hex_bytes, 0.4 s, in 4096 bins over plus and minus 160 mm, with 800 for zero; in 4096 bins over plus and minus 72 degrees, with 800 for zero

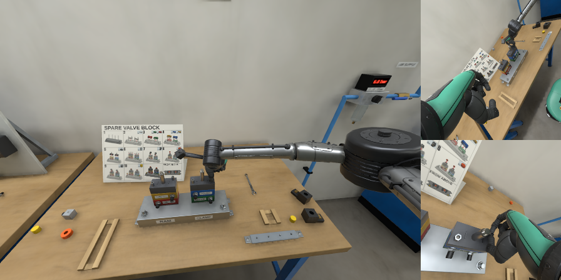R 8 439 432, 0 100 -1, 15 1 99, 0, tips 15 37 106, 19 58 109, 6 45 62, -10 43 56, -22 42 51. L -354 154 116, 0 100 0, -40 0 -91, 12, tips 17 -28 106, 17 -67 108, 6 -44 74, -10 -40 66, -21 -39 59. Base. Camera 600, 0 52 85, 100 -1 0

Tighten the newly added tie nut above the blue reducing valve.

802806806800800800F088087BD8027F483C7F9800800800800800800800800800800800800800800800DF0800800800800800800800800800800800800800800800800800800
